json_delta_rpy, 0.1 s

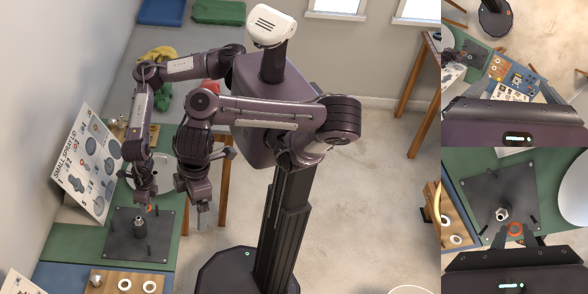R 438 -94 134, 0 0 -100, -54 -84 0, 34. L 402 317 608, 0 0 -100, 0 100 0, 110. Base. Camera 639 974 1476, -30 -66 -69, -93 36 5

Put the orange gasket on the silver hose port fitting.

{"right": {"position": {"x": 1.1, "y": 9.3, "z": -1.8}, "rotation": {"roll": -0.1, "pitch": 0.0, "yaw": 1.5}, "grip": 0.26}}
